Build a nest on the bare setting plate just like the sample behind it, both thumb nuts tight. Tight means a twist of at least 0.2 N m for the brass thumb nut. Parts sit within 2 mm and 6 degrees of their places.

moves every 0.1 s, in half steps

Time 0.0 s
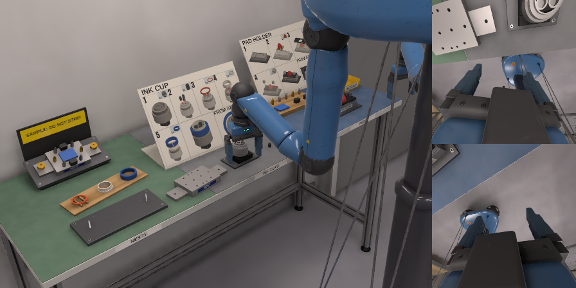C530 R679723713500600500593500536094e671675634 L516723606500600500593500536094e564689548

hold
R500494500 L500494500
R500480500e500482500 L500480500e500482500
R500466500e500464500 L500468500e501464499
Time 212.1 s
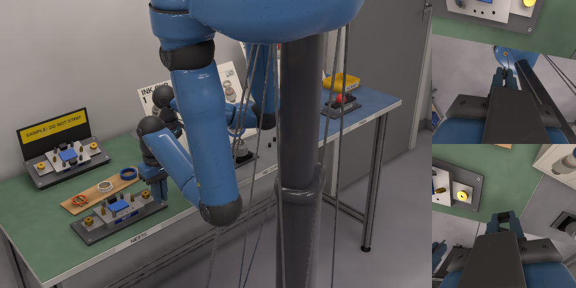C530 R455719598500600500537500593025e534681603 L451719547500600500579500562010e498679484

B512509505
B507505502
hold
hold
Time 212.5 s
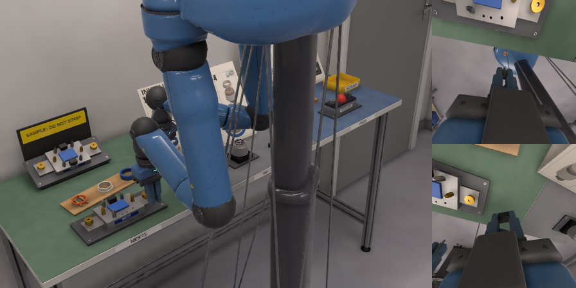C530 R452719597500600500537500593025e529681602 L448719545500600500578500562010e494679483

hold
hold
hold
hold
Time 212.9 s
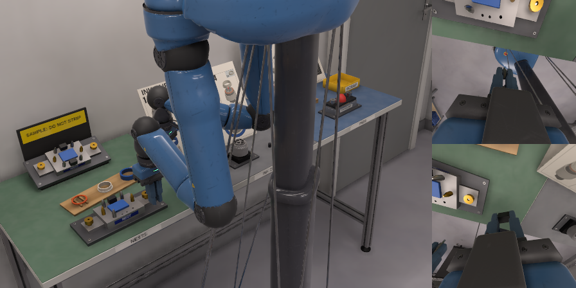C530 R453719597500600500537500593025e529681602 L449719546500600500578500562010e494679483

hold
hold
hold
L492498509
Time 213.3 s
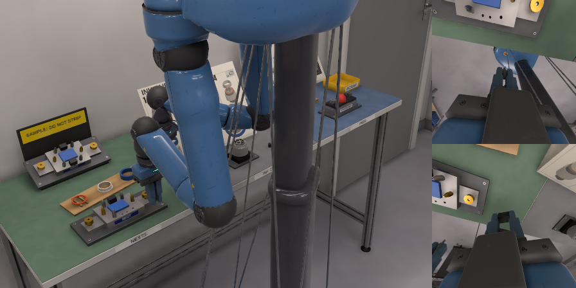C530 R452719597500600500537500593025e529681602 L449719546500600500578500562010e494679483

L480500517
L469500523
L463500529
L459502533
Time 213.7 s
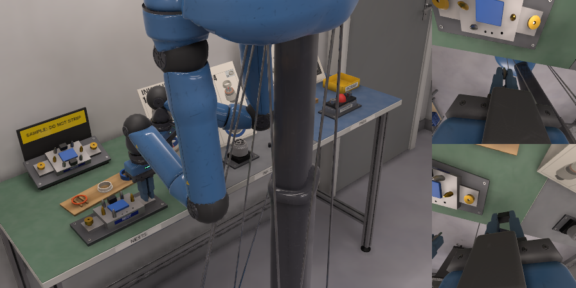C530 R452719597500600500537500593025e529681602 L441719551500600500578500562010e490680490

L457508536
L458514535
L462520530
L469524523
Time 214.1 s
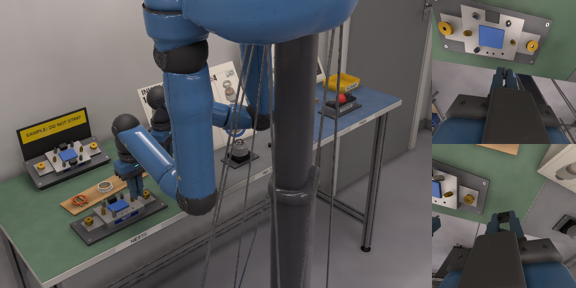C530 R452719597500600500537500593025e529681602 L432723558500600500578500562010e483682499

L477526517
L484526512
L491524508
L496518504
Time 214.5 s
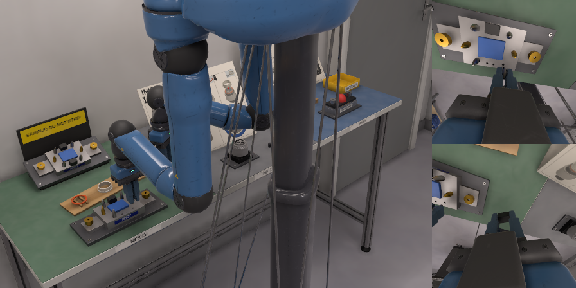C530 R452719597500600500537500593025e529681602 L429728561500600500578500562010e481682501

L499512501
L500506500
L500502500
hold
L500500500
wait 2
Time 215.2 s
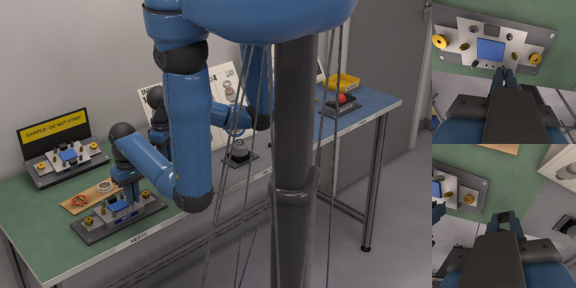C530 R452719597500600500537500593025e529681602 L429730561500600500578500562010e481682501

L499502499
L497506497
L497508497
L499508499
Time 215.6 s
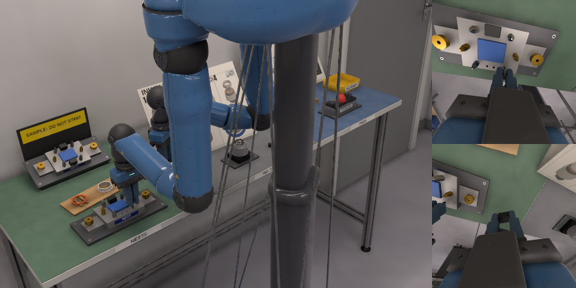C530 R452719597500600500537500593025e529681602 L428731561500600500578500562010e481682501

L500508500
L500510500
hold
hold
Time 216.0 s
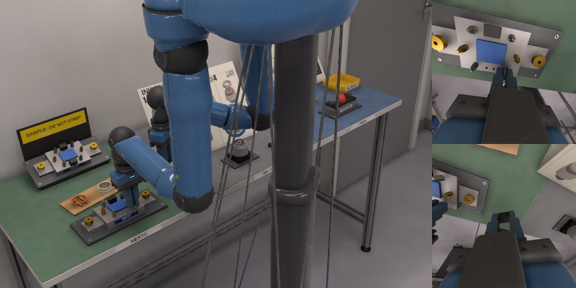C530 R452719597500600500537500593025e529681602 L428733561500600500578500562010e481682501

hold
L501508501
L501516501500500500510
L500512500500500500508
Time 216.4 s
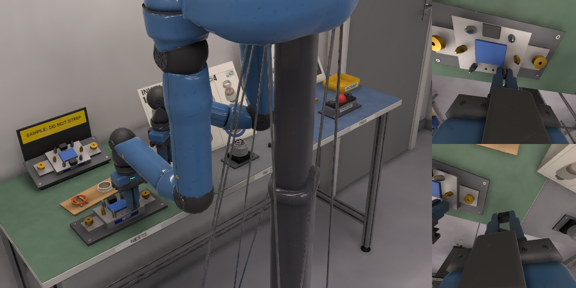C530 R452719597500600500537500593025e529681602 L428735561500600500578500562010e481682501

L500504500
hold
hold
hold
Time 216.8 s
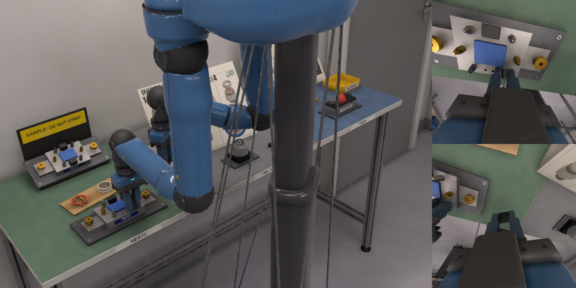C530 R452719597500600500537500593025e529681602 L428735561500600500578500562018e481682501

R497500497500502500500 L500496500
R489500485500512500500 L500474500
R478498470500522500500 L499450499
R468498458500526500500 L491432486
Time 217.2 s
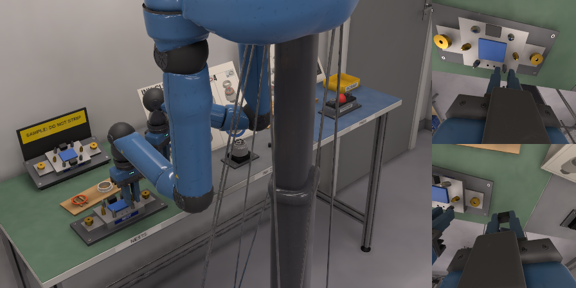C530 R449719592500600500547500588025e526682602 L428728560500600500578500562018e481682501

R460500448500526500500 L478426470
R454500437500526500500 L463450445
R448500429499528501500 L449480425
R445498427499528501500 L443496417
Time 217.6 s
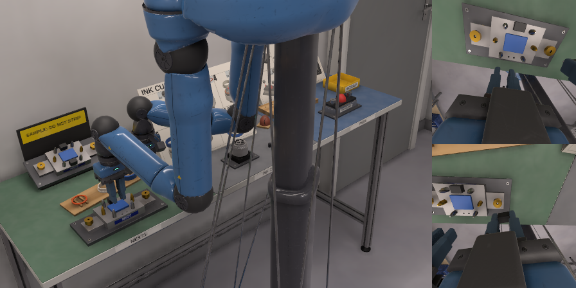C530 R439719578500600501565499576025e514682600 L419719547500600501578499562018e481682501

R443498425499526501500 L441500415
R444504428497526500500 L441500415
R447510431497524500500 L443502417
R456518442500516500500 L451502426
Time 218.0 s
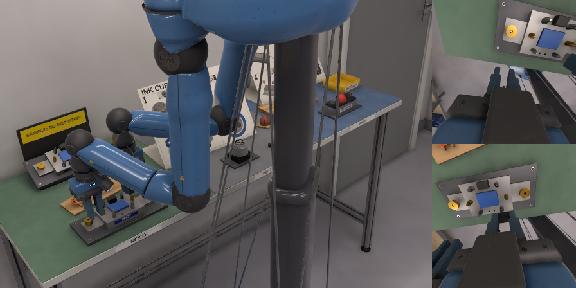C530 R428720564500600500577500564025e500679593 L408719531501600501578499562018e479682502

R466528457 L460500443
R478532470499500501500 L477500466
R486532480
R492524491
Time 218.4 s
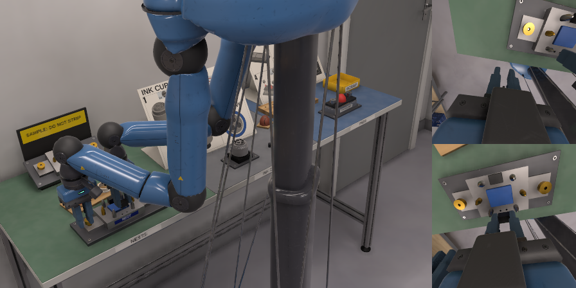C530 R422727556500600500578499562025e494677589 L403719523500600500578499562018e477682502

R499516499
R501510501
R501506501
hold
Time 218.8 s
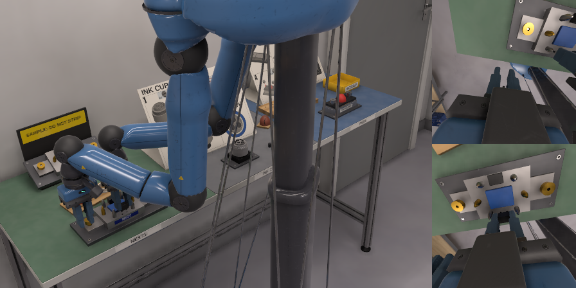C530 R422729556500600500578500562025e494677590 L403719523500600500578500562018e477682502

hold
hold
R500502500
R500504500
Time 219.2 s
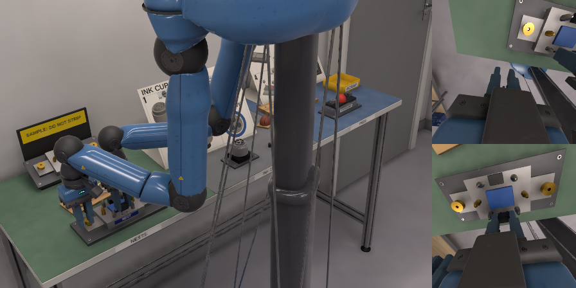C530 R422730556500600500578500562025e494677589 L403719523500600500578500562018e477682502

R501506499
R501508499
R500510500
R500510500
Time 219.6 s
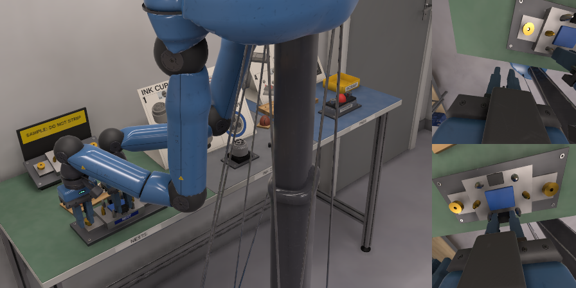C530 R422732556500600500578500562025e494677589 L403719523500600500578500562018e477682502

hold
hold
hold
R500504500
R500510500500500500510
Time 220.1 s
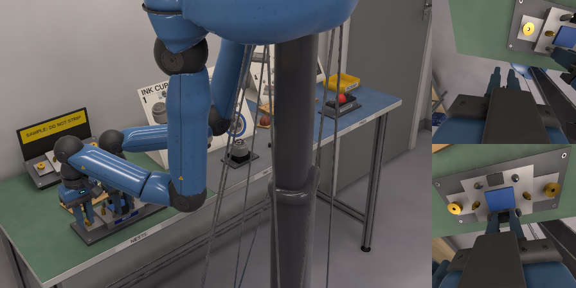C530 R422733556500600500578500562025e494677589 L403719523500600500578500562018e477682502

R500506500500500500505
hold
hold
hold
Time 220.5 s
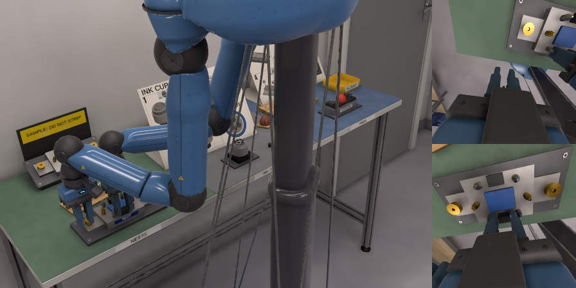C530 R422733556500600500578500562030e494677589 L403719523500600500578500562018e477682502

hold
R501496501
R501474501
R504448498500500500540
R520434483500500500540
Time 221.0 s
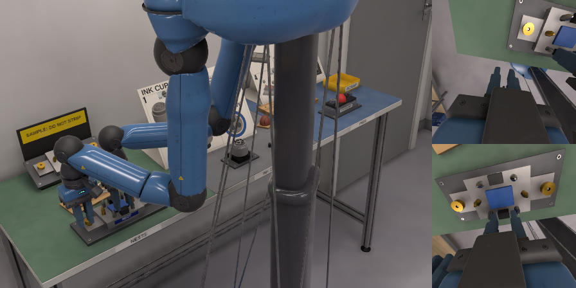C530 R422728556500600500578500562030e494677589 L403719523500600500578500562018e477682502

R539436468500498500540
R547460462500498500540
R546486463500500500540
R530498478501500499528
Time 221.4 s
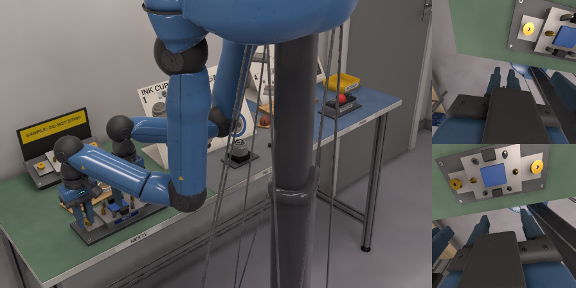C530 R430719549499600500578501563070e499678589 L403719523500600500578500562018e477682502

hold
hold
hold
R500500500
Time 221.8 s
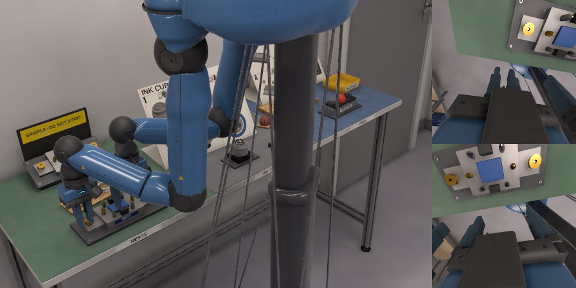C530 R433719548500600500578500563094e499678588 L403719523500600500578500562018e477682502

hold
hold
hold
hold
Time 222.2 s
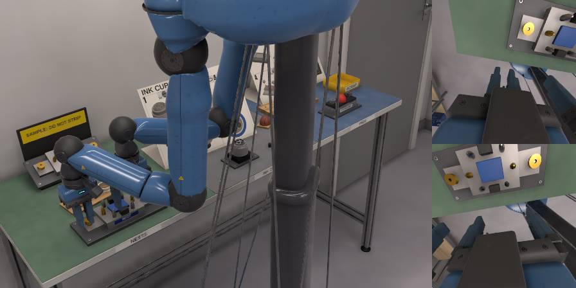C530 R433719548500600500578500563094e499678588 L403719523500600500578500562018e477682502

hold
hold
hold
hold
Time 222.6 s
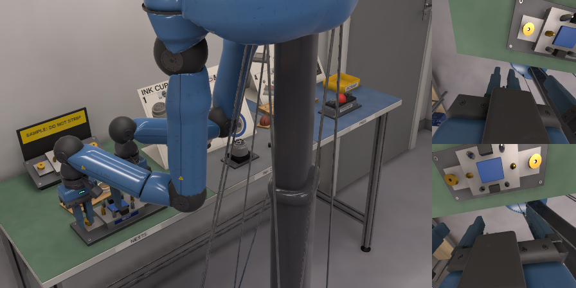C530 R433719548500600500578500563094e499678588 L403719523500600500578500562018e477682502

hold
hold
hold
hold
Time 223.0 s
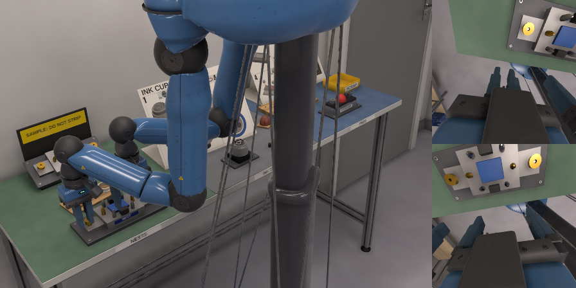C530 R433719548500600500578500563094e499678588 L403719523500600500578500562018e477682502

done
